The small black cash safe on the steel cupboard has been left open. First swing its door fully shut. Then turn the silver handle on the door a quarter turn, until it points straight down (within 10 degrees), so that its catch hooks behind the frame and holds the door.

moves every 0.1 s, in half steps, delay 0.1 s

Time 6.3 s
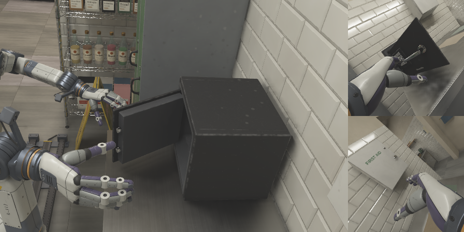C535 R486617372593499538538497407096t515488623i521606624m504606625r487607622l472604602e433702378 L460711537562574474432567529068t578449606i525367608m504365617r486375614l469393601e343696599

Li501496495m501490491r498490492l493489489
Lt487488493i500497496m500493493r499495494l496494493
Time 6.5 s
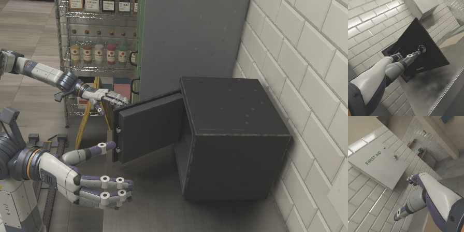C535 R486617372593499538538497407096t515488623i521606624m504606625r487607622l472604602e433702378 L460711537562574474432567529033t567404578i527358600m504353608r484362605l463383592e343696599

Lt492495498i500496495r499496495l499497496
L509502490t496498499i500496495m500497497r499495494l499495494
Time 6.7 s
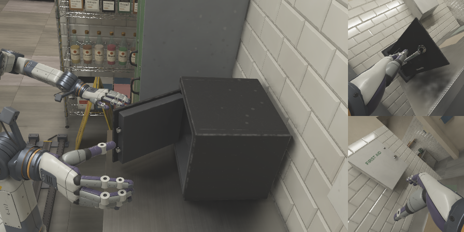C535 R486617372593499538538497407096t515488623i521606624m504606625r487607622l472604602e433702378 L460711537562574474432567529029t560398575i527360601m505350605r483360603l461382591e343696599

L525502472i500497496
L542500453500502500500i500498497
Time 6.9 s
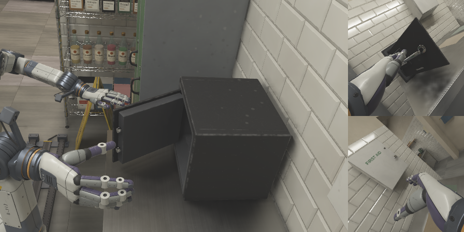C535 R485617373593499538538497407096t515488623i521606624m504606625r487607622l472604602e433702378 L461711536562574474432567529029t556396574i526357598m504347602r482357599l461380589e347700598

L558500439501504502500i500498498
L561500431501502502500l500501500
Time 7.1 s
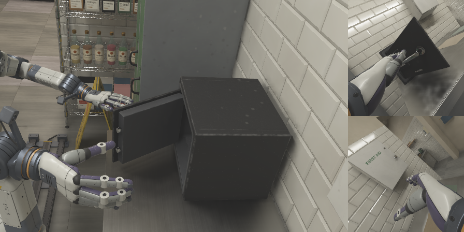C535 R485617373593499538538497407096t515488623i521606624m504606625r487607622l472604602e433702378 L465711532562574474432567529029t555396574i526358599m504347602r482356598l461379587e350702597

L553500433500498500500
L543502435500490500500i501498498
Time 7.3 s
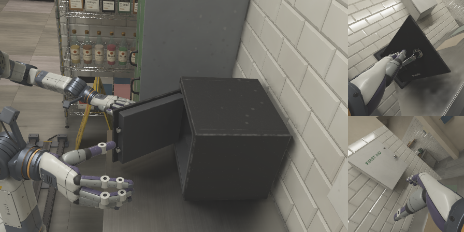C535 R486617373593499538538497407096t515488623i521606624m504606625r487607622l472604602e433702378 L473711523561575473431566530030t556396574i526356597m505347602r482355597l461380589e364713589

L542504433500480500500l499496495
L548506431500474500500i502500500
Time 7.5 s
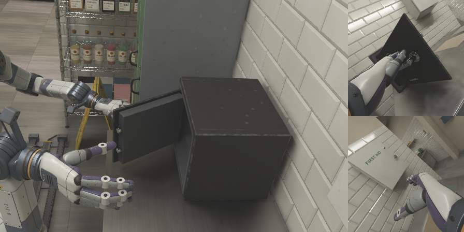C535 R486617373593499538538497407096t515488623i521606624m504606625r487607622l472604602e433702378 L476711519562575475431567528030t556396574i525355596m504347602r482355597l461382591e367717585

L556506434502472499500i501499499l499496495
L563508439503472501500
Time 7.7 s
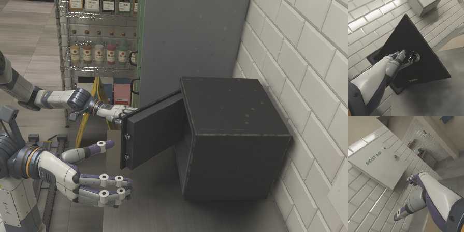C535 R485617373593499538538496407096t515488623i521606624m504606625r487607622l472604602e433702378 L482712510565574482428567519031t556396574i527356596m503346601r482355597l461380588e375730564

L564508447501474502500e558532384
L561508455501474502500m503502502e553518398
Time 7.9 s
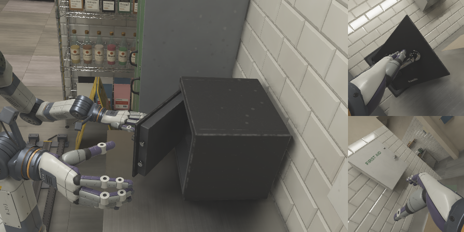C535 R486617372593499538538497407096t515488623i521606624m504606625r487607622l472604602e433702378 L489712504566574488427567512031t556396574i527355595m502345600r482355597l461380588e381734552

L559508465501478502500m503502503e552502431
L556506473503480501500e554488463
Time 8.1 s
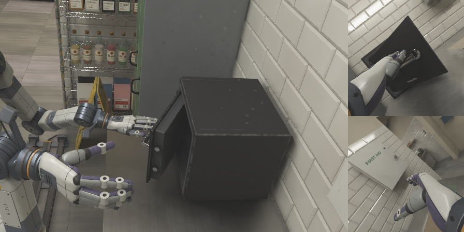C535 R485617373593499538538497407096t515488623i521606624m504606625r487607622l472604602e433702378 L495713500567574494426567505031t556396574i527355595m503346601r482355597l461380588e387735544

L552506479503484501500m503502503e553480481
L546504486501486502500m502502502e547480488
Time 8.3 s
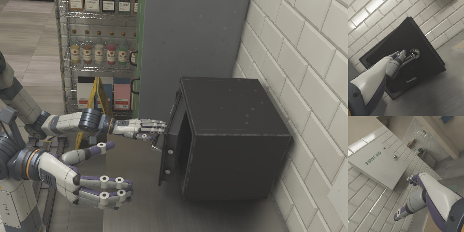C535 R485617372593499538538497407096t515488623i521606624m504606625r487607622l472604602e433702378 L501713498567574499426567501031t556396574i527355595m504346601r482355597l461380588e392733541

L542504490501488502500m502501501e544478496
L539502494500490500500e542476501
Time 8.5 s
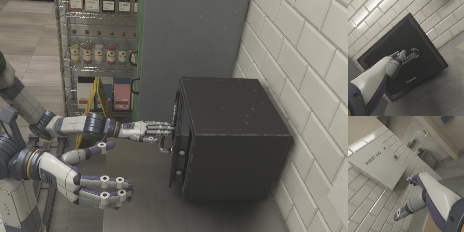C535 R485617373593499538538497407096t515488623i521606624m504606625r487607622l472604602e433702378 L505714496567574503426567497031t556396574i527355595m506346602r482355597l461380588e397731540

L535502495500490500500m500502502e540476506
L529504496501492502500e536476506
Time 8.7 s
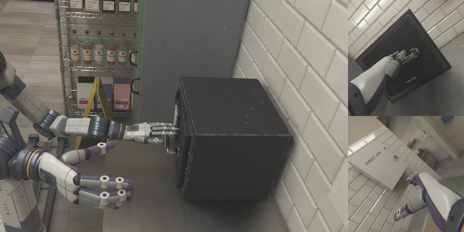C535 R485617372593499538538497407096t515488623i521606624m504606625r487607622l472604602e433702378 L509714496567574505426567494031t556396574i527355595m505346602r482355597l461380588e401728541

L525504498501492502500e529480502
L522504501e522484499
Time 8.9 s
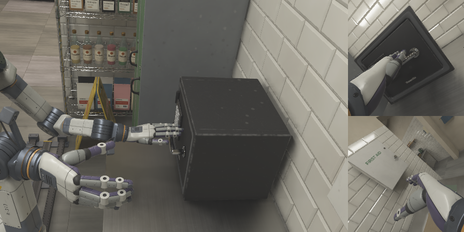C535 R485617372593499538538497407096t515488623i521606624m504606625r487607622l472604602e433702378 L511714495567574507427568492031t556396574i527355595m504347602r482355597l461380588e403726541

L521504504e517490499
Le513492501
